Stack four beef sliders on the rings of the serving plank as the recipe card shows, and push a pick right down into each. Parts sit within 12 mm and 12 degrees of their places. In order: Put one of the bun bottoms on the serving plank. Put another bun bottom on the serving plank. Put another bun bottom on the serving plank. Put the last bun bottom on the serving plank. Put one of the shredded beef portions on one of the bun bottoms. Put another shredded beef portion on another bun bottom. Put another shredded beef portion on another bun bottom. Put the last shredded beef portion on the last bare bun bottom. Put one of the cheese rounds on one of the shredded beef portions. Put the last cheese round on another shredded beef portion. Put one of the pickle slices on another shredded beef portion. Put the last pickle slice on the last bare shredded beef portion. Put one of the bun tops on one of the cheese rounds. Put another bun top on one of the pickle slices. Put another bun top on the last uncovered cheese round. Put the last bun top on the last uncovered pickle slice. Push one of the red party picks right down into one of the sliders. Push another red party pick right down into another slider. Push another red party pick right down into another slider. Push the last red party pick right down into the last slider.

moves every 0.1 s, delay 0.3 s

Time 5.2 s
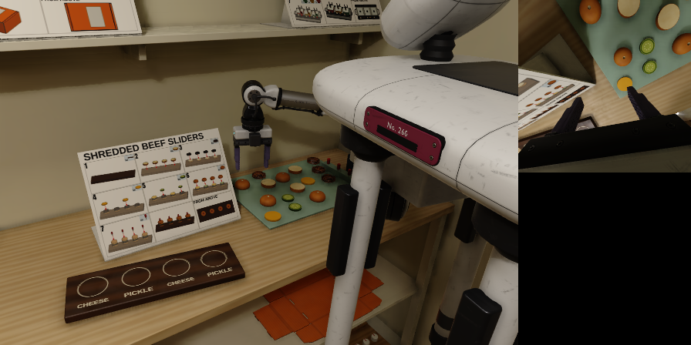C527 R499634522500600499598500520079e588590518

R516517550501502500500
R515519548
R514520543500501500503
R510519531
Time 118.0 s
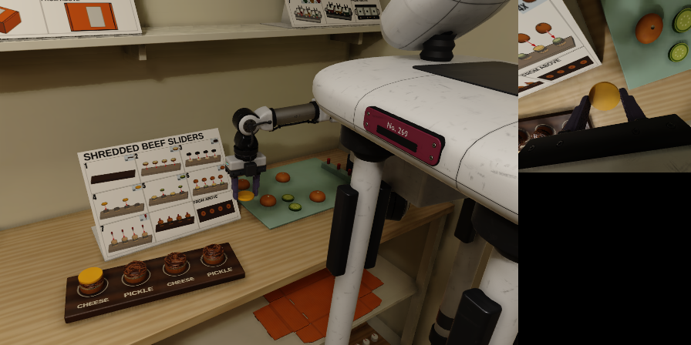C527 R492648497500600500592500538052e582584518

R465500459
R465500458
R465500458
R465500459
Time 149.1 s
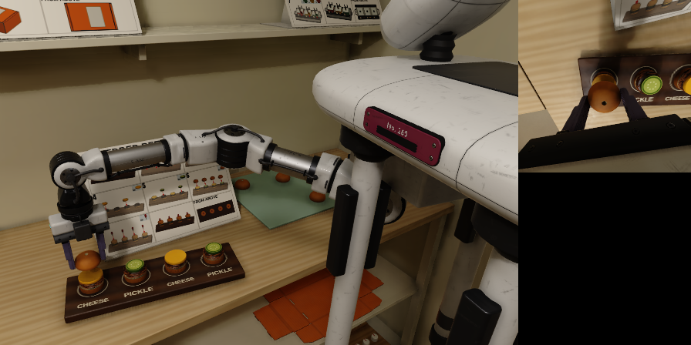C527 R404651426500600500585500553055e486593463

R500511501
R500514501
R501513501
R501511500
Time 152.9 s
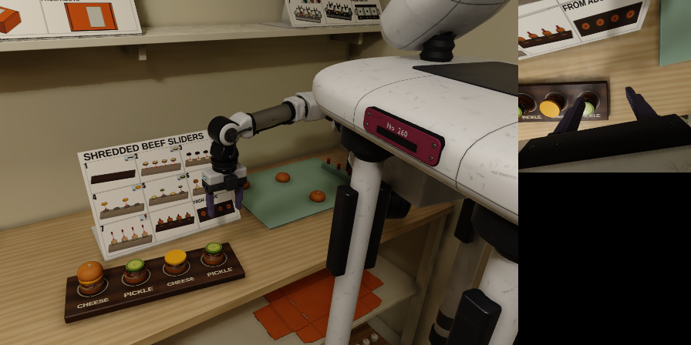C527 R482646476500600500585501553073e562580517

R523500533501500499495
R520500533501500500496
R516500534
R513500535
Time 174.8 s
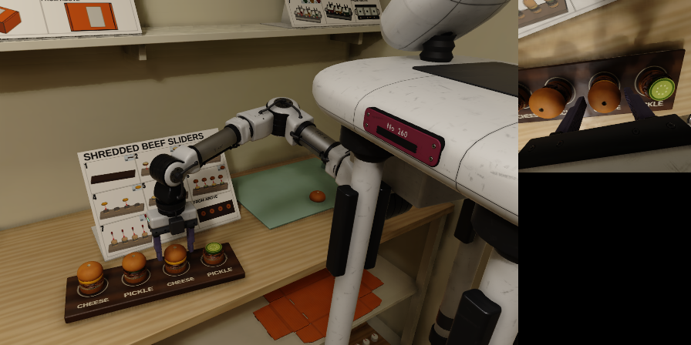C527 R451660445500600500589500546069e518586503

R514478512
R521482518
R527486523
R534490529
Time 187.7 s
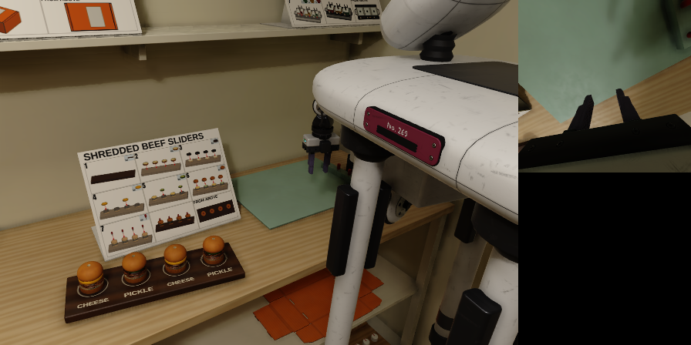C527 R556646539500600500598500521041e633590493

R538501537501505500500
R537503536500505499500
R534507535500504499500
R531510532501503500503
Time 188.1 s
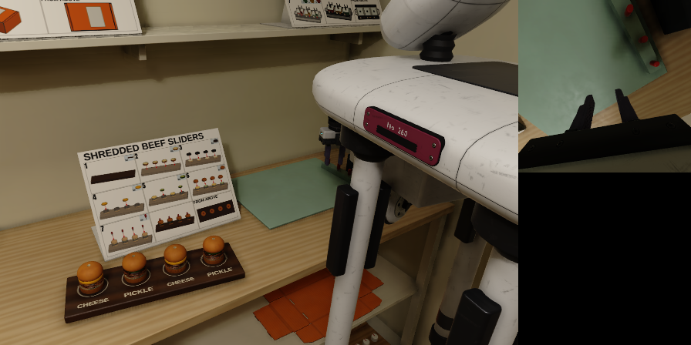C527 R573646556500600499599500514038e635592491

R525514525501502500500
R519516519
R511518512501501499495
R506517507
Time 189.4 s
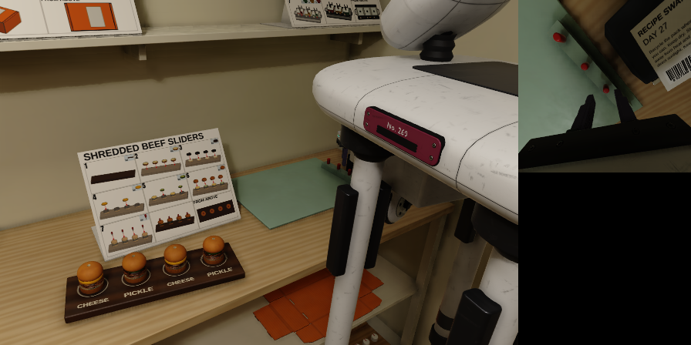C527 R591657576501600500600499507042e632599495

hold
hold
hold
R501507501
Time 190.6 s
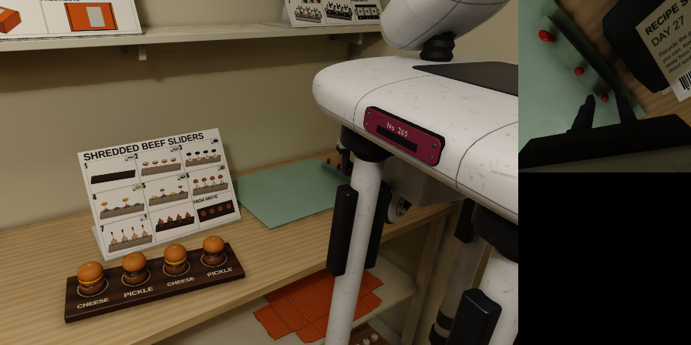C527 R592664576501600500600500507035e632602496

hold
R500500500500500500473
hold
hold
hold
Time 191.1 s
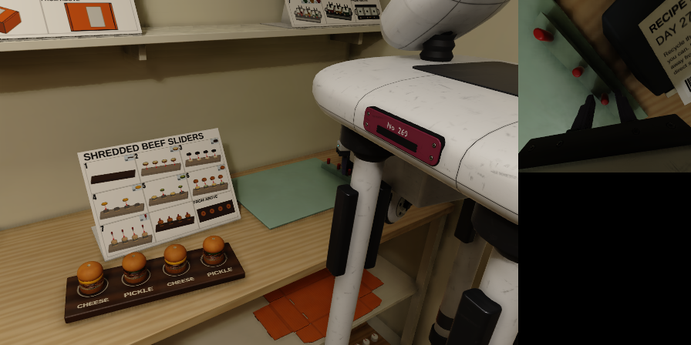C527 R592666576500600500600500507035e632603496

hold
hold
hold
hold
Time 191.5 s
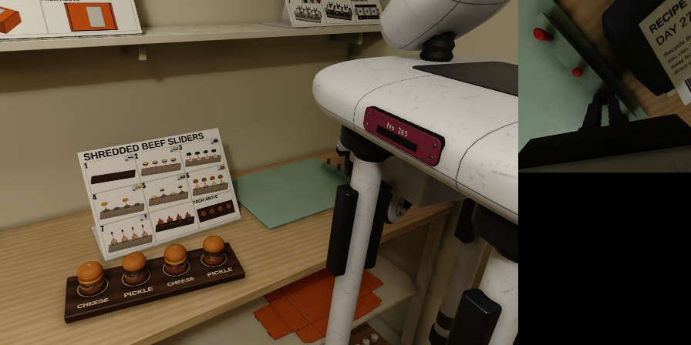C527 R592666576500600500600500507012e632603496

R500492500
R500483500
R500473500
R499467499
R495465497
R491469493
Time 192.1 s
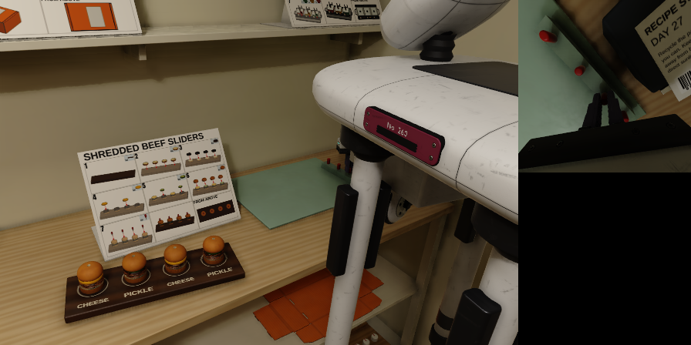C527 R592662576501600500600499507012e632601496

R486473489
R481477486
R476482482
R471486479
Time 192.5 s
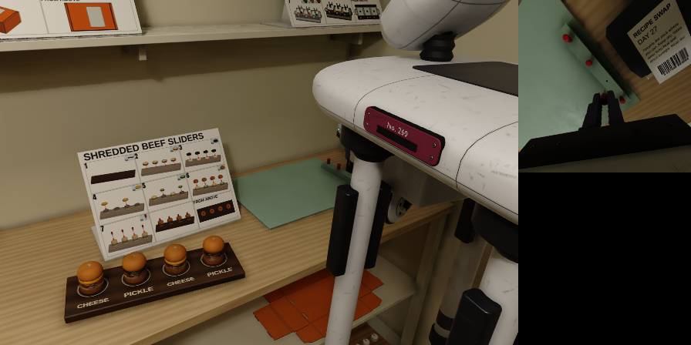C527 R590648575501600500600499507012e632594495

R466490475
R461493472
R458497469
R456499467
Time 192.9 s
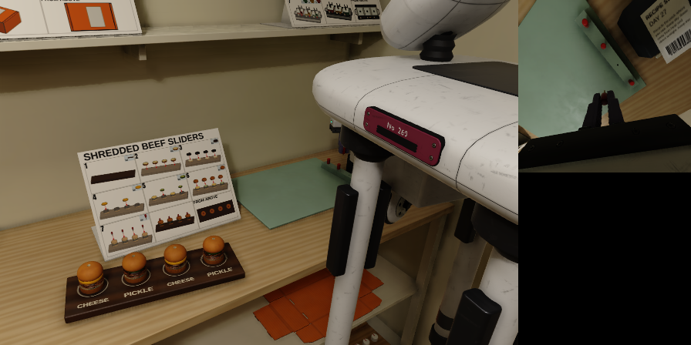C527 R580640567501600500600499507012e632589494

R455500466
R455500466499500501500
R454500466
R455500467
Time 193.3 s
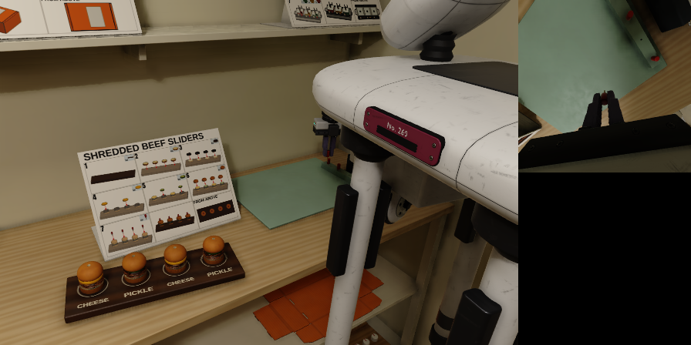C527 R563638553501600500600499507012e631586494

R455500467e479490514
R455500466
R455500466
R455500466
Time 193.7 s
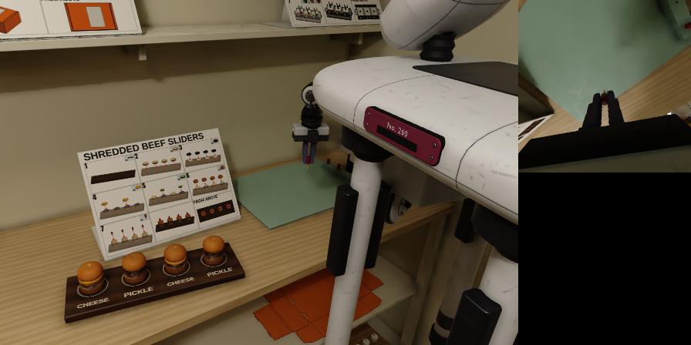C527 R543638538501600500600499507012e624584499

R454500466
R454500467
R455500467
R455500466e458503518
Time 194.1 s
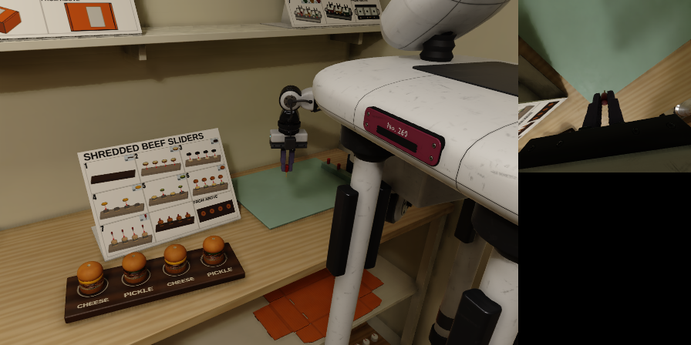C527 R524638522501600500600499507012e612579506

R455500466e455509518
R455500466e452505514
R455500466e450498509
R455500466e450495505
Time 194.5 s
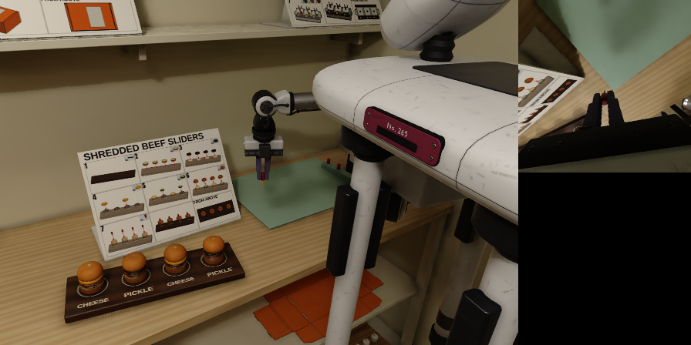C527 R504638507501600500600499507012e594578513

R455500466499499501500e448495501
R455500466
R455500466
R455500466
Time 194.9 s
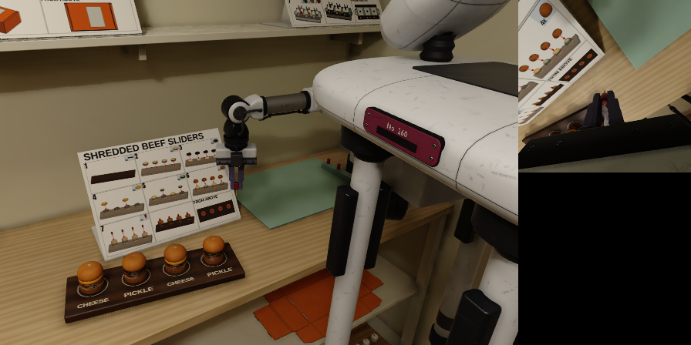C527 R485638491501600500600499507012e571578517

R455500466
R455500466
R456500467
R456500467
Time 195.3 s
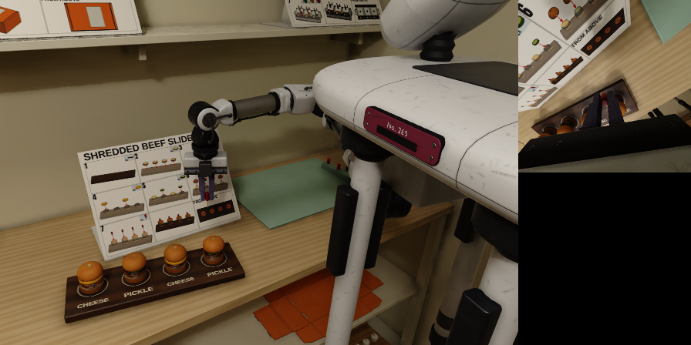C527 R466638476501600500600499508012e548576513

R455500467
R455500466
R455500466
R455500467
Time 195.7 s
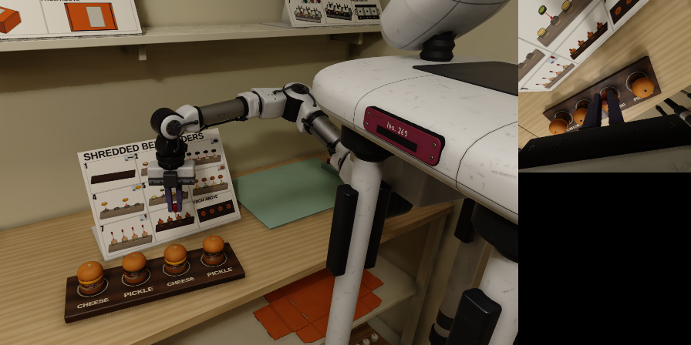C527 R446638460501600500600499508012e525577504

R455501467
R455502467
R457505469
R460507472
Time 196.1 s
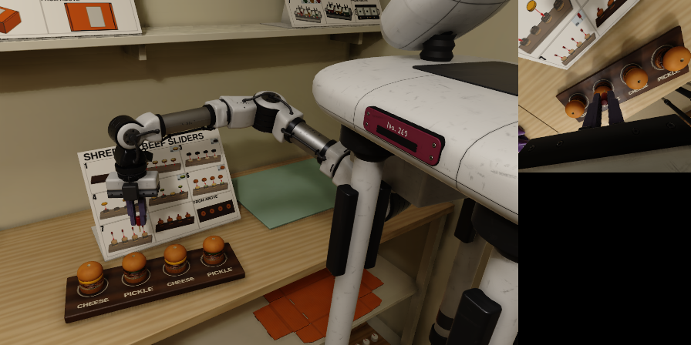C527 R427638445501600500600499508012e506580489

R470510479
R482511488
R492508496500500500500
hold
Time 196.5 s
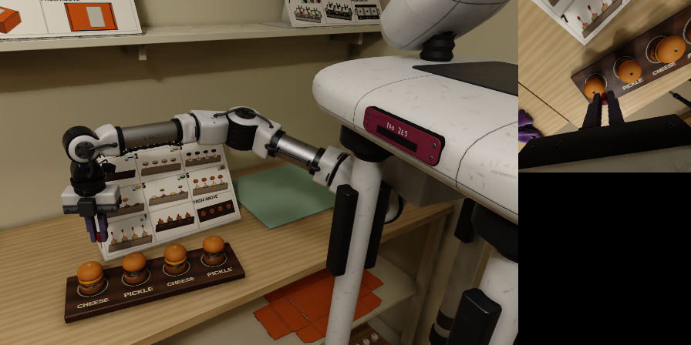C527 R409640430501600500600499508012e490585469

hold
hold
R499501501
R498503501
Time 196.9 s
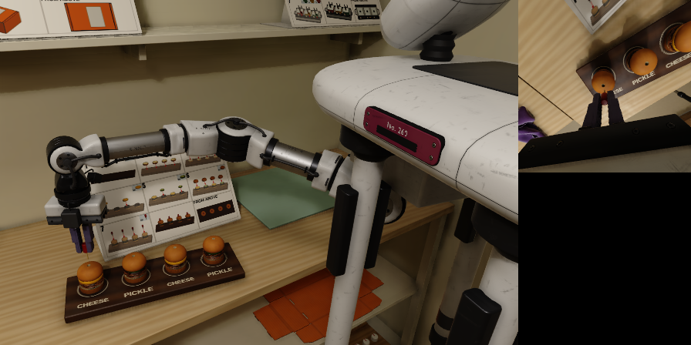C527 R404643427501600500600499508012e487588462

R497505502
R498505501
R500505500
R500505500
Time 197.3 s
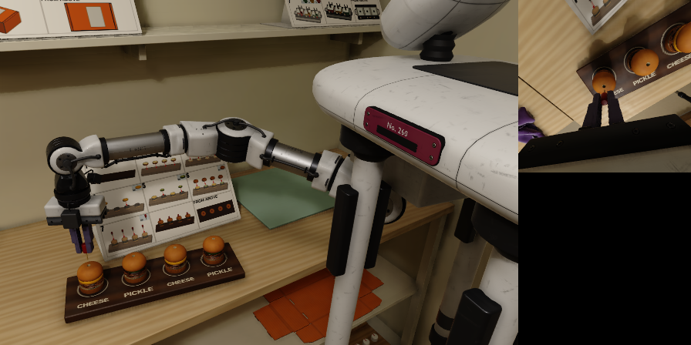C527 R404644427501600500600499508012e487588462

R500506501
R500506500
R500505500
R500505500
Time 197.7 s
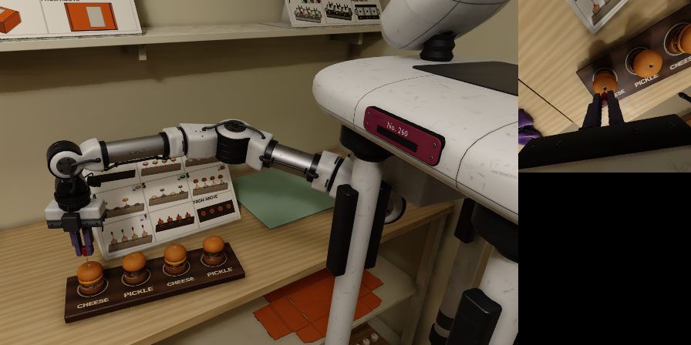C527 R403646427500600500600500508012e486589462

R500505500
R500505500
R500505500
R500506500
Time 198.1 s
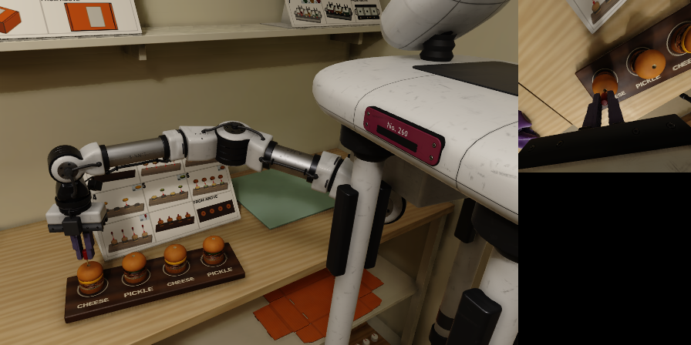C527 R403648427501600500600499508012e486590463

R500506500
R500506500
R500506500
R500505500
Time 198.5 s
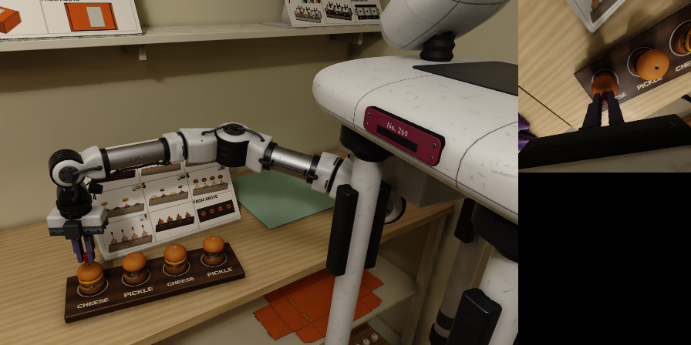C527 R403651427501600500600499508012e486591463

R500503500
R500503500
R500503500
hold
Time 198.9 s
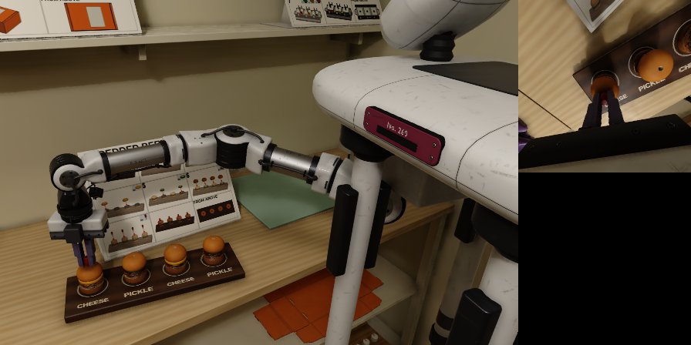C527 R403653427501600500600499508012e486593463

R500503500
hold
hold
R500500500
hold
hold
hold
R500501500500500500517
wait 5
R500498500
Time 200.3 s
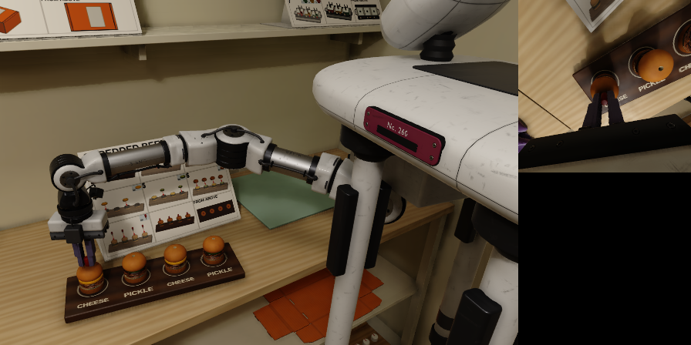C527 R403653427500600500600500508012e486593463

R500492500
R502485501
R508481506
R514480512
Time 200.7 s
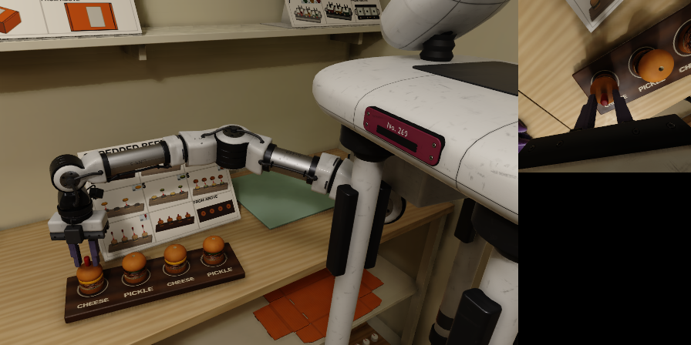C527 R403653427501600500600499508029e486593463

R522482519
R529487525
R536491531500501500500
R540494534
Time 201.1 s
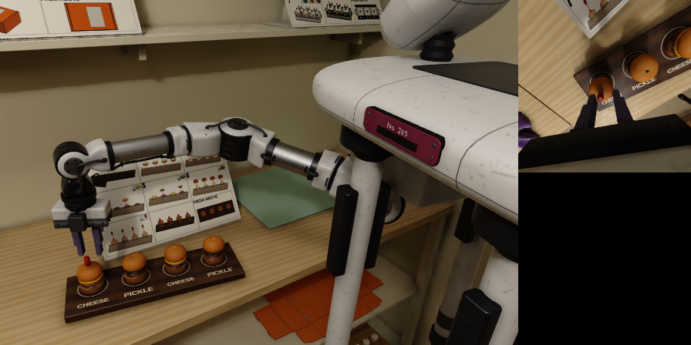C527 R406645430500600500600500508029e489588467

R542497535
R543499536499501499504
R543500537500502499500
R542500536500502500500
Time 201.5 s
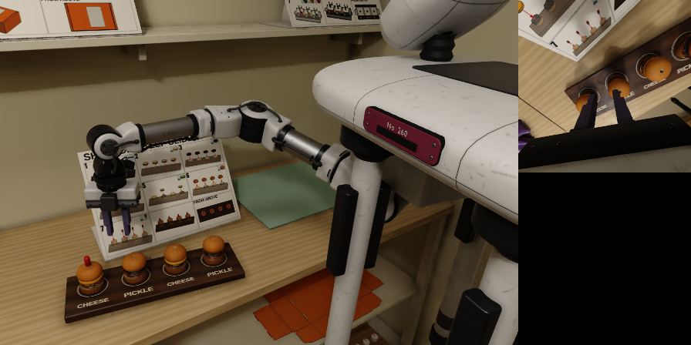C527 R421641443500600500600500507029e501583485

R542500536
R543500537500502499505
R543500536500502499505
R543501536500501499497
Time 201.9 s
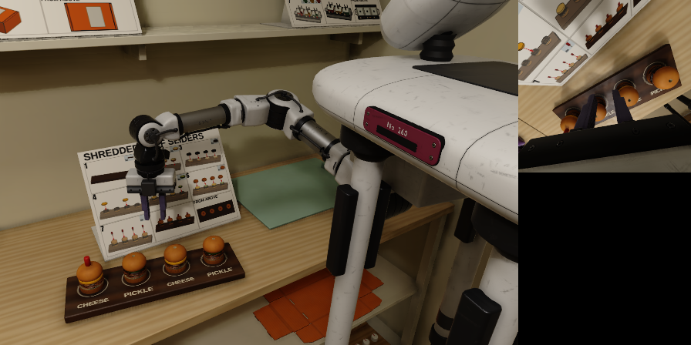C527 R439641459499600500600501505029e519580501

R543500536500501499500
R543500536500502499500e550497511
R542500536e550498508
R542500536500501500500e550500505
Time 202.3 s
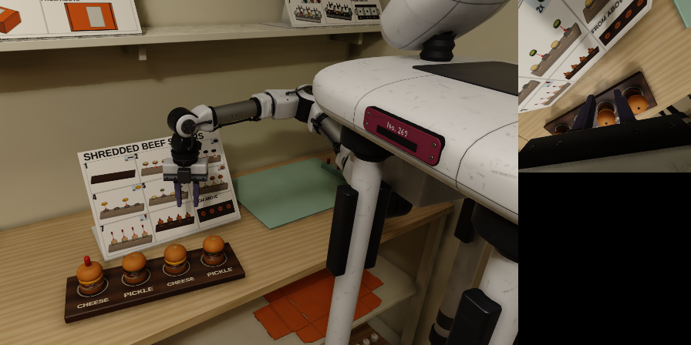C527 R457641476500600500600500503034e540579512

R542500536500502500500
R542500536500502499500
R542500536500502499505
R543501536
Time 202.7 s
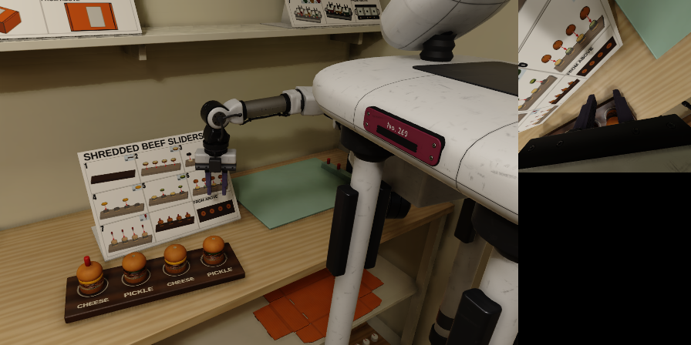C527 R476641492500600500600500500031e563578517

R543501536500501499500
R543500536500502499500
R542500536
R542500536501501500500
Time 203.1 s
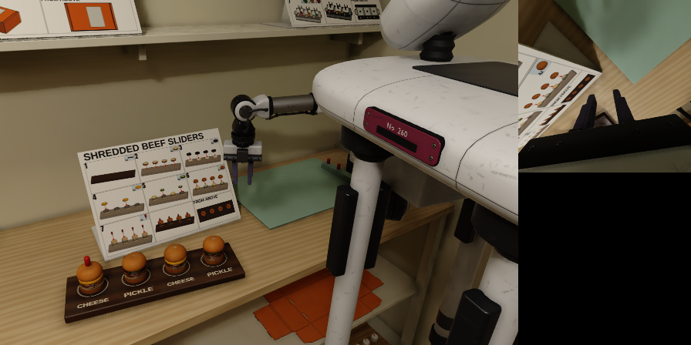C527 R494641508500600499600500498031e584580516

R542500537501502500500
R543500536
R543500536500501499503
R543500536500502499500
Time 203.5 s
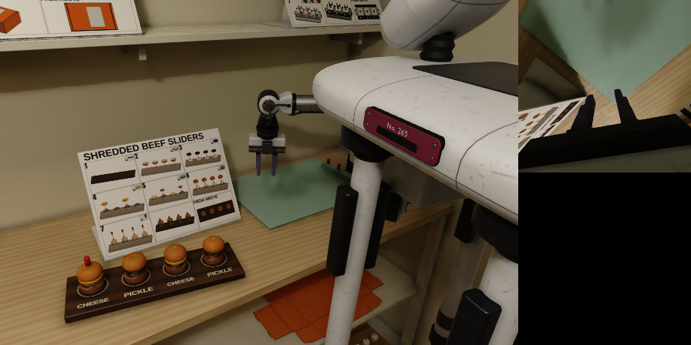C527 R512641525500600500600500496036e602583512

R542500536
R542500536501502500496
R543500536
R543500535500501500500
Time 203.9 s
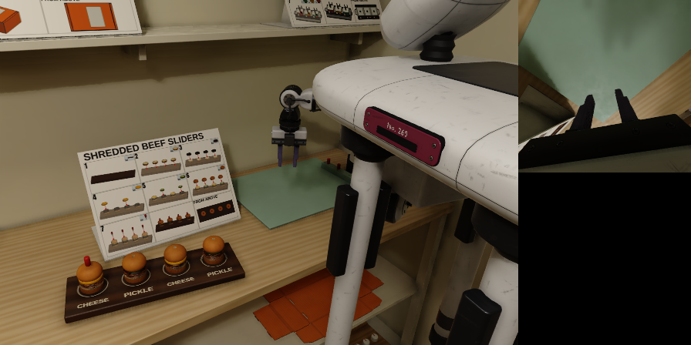C527 R531641541500600499600500493038e614586507

R543500535500502500506
R542500536
R542501536501501499500
R541502535501502499500
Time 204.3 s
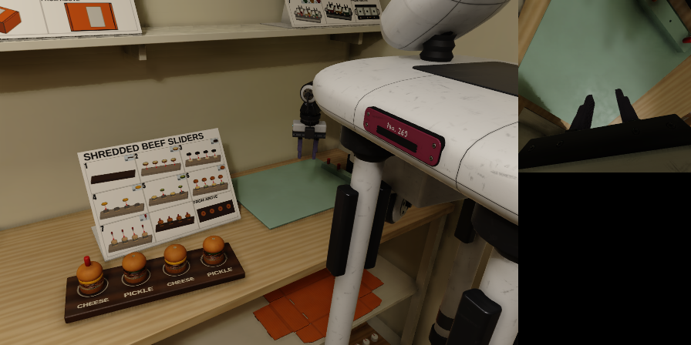C527 R549641557500600499600500491039e621588503

R539505533
R535509529
R529513525500500499504
R524516522
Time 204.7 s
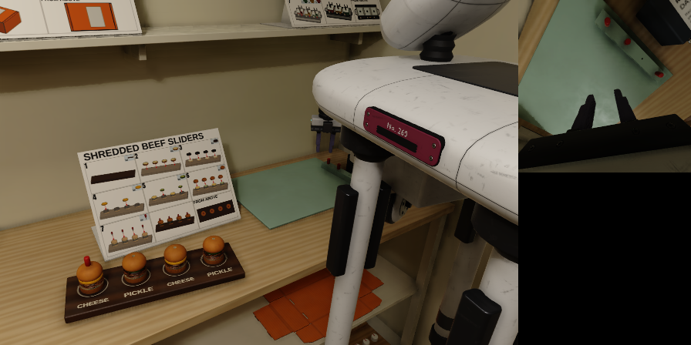C527 R567641573500600500599500488035e622590503

R518521517501501500497
R514524512
R509523507
R504521503
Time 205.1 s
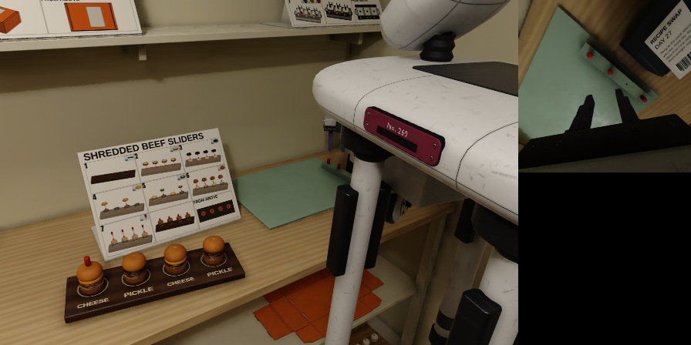C527 R580646585500600499599500488039e620594505

R501512502
R500504501
hold
hold
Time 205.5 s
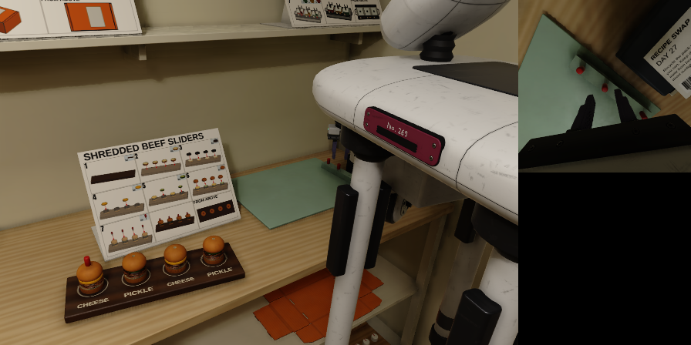C527 R584656589500600500599500487036e620599506

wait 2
R500506500
R500512500
R500514500
R501513500
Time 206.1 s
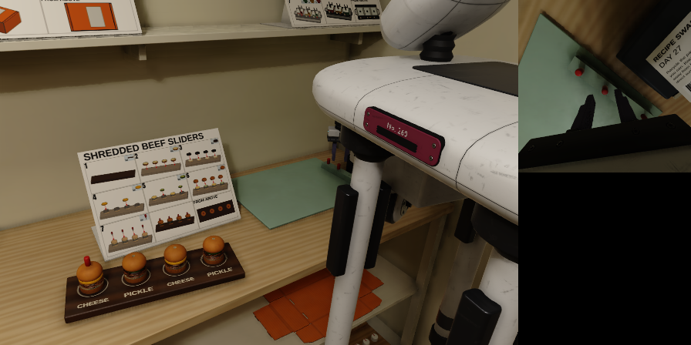C527 R584657589500600500599500487036e620600506

R501511500
R500508500
R500505500
R500503500
